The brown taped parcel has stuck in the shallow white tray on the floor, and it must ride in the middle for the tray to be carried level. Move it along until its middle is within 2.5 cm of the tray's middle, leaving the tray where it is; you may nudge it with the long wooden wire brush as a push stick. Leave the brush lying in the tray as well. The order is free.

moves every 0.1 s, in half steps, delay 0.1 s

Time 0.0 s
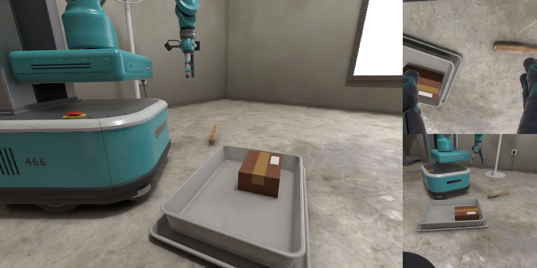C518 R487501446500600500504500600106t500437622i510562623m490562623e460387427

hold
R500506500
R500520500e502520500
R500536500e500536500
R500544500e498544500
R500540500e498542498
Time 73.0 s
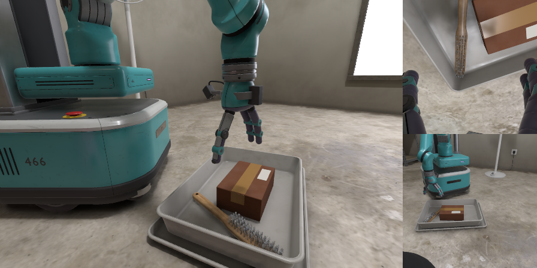C518 R515534340503600502572497570106t500436622i510563623m490562623e478427363

R494462552500490502500
R495466558500490500500
R493472566500490500500
R493476570500490502500
R495478570500490502500
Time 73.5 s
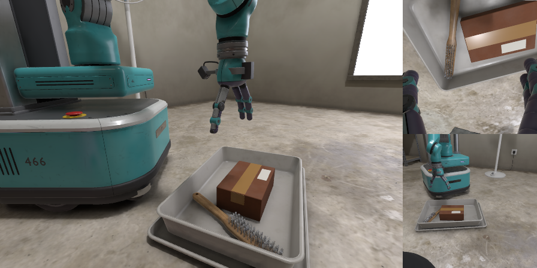C518 R514525354502600501565498576106t500436622i510563623m490562623e477416372

R494480572500490502500
R492484574500492502500
R492488572500492500500
R495492570502492500500
R493494566502494500500
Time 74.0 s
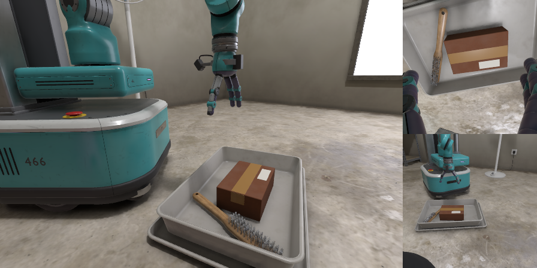C518 R512520374502600500558499581106t500436622i510563623m490562623e476408386

R492496562500494502500
R493494558500494502500
R494496552
R496498544502496500500
R499502535
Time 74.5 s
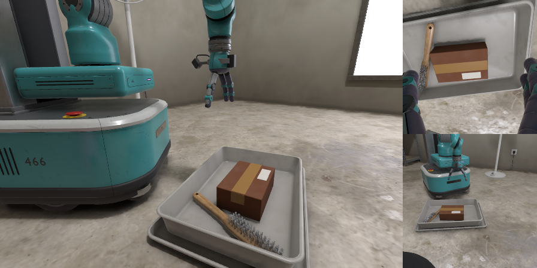C518 R511519389501600499555500584106t500436622i510563623m490562623e476405395

R501502525500498500500
R501502515
R500500508
hold
hold
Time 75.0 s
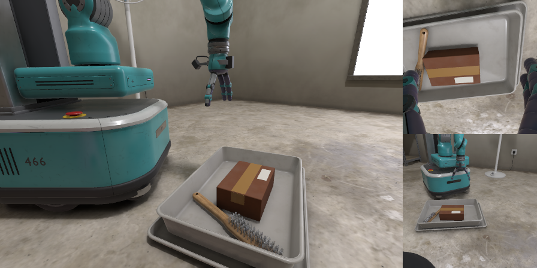C518 R511519394501600499553500585106t500436622i510563623m490562623e477406397

hold
hold
hold
hold
hold
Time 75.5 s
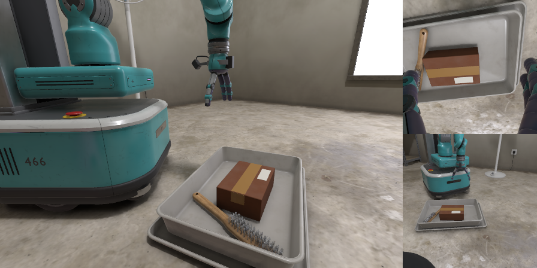C518 R511519394501600500554500584106t500436622i510563623m490562623e477406397

hold
hold
hold
hold
hold
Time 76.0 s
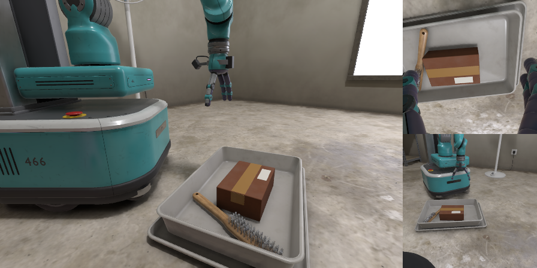C518 R511519394501600500554500584106t500436622i510563623m490562623e477406397

done
